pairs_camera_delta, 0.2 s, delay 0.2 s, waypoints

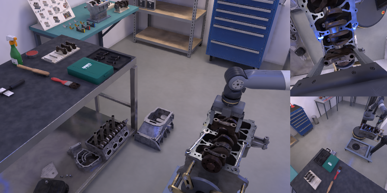R 322 115 1158, -2 80 60, 90 28 -35, 95. Base. Camera 1864, 2 -80 -60

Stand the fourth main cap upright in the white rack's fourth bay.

position x=-1 y=-4 z=-3 rotation rx=-0.1 ry=-0.1 rz=+0.1 grip=-10 | base forward=+0 left=+0 turn_left=+0.0
